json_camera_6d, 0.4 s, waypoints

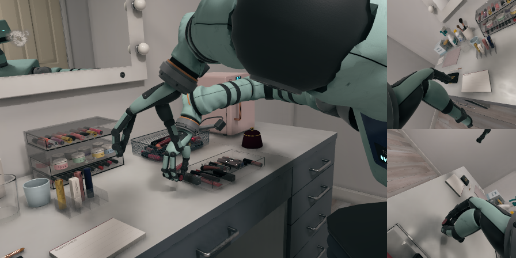R -39 120 826, 3 97 24, -67 20 -72, 13, tips 13 25 104, 17 50 105, 3 51 105. L -74 32 548, 3 97 24, 100 -4 4, 81, tips 13 10 103, 18 -89 104, 3 -89 105. Camera 365, -4 -97 -24
{"right": {"position": [-0.039, 0.120, 0.826], "rotation": [0.746, 0.140, -0.651, -0.665, 0.200, -0.719], "gripper": 0.013, "thumb": [0.013, 0.025, 0.104], "index": [0.017, 0.050, 0.105], "middle": [0.003, 0.051, 0.105]}, "left": {"position": [-0.074, 0.032, 0.548], "rotation": [-0.049, -0.240, 0.970, 0.998, -0.044, 0.040], "gripper": 0.081, "thumb": [0.013, 0.010, 0.103], "index": [0.018, -0.089, 0.104], "middle": [0.003, -0.089, 0.105]}}

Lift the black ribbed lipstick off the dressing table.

{"right": {"position": [-0.041, 0.084, 0.816], "rotation": [0.746, 0.139, -0.651, -0.665, 0.203, -0.719], "gripper": 0.000, "thumb": [0.017, 0.057, 0.088], "index": [0.016, 0.026, 0.093], "middle": [0.004, 0.039, 0.100]}, "left": {"position": [-0.077, -0.004, 0.539], "rotation": [-0.049, -0.241, 0.969, 0.998, -0.048, 0.039], "gripper": 0.081, "thumb": [0.013, 0.010, 0.103], "index": [0.018, -0.089, 0.104], "middle": [0.003, -0.089, 0.105]}}
